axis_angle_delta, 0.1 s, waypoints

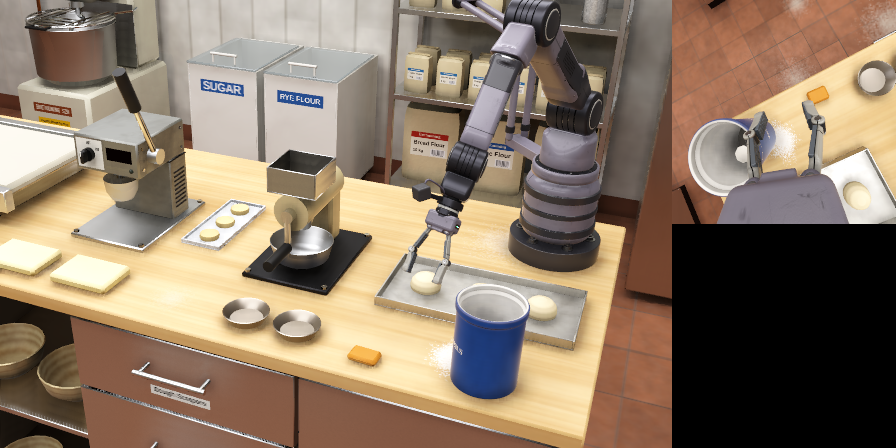R 503 278 1102, 49 25 -83, 51 -86 5, 47. Camera 1126 1330 1801, -36 -82 -45, -92 39 2

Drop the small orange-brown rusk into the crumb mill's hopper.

position: 2.7 -3.4 -3.0; rotation: 0.48 -0.69 0.55 7.0; gripper: 6.2
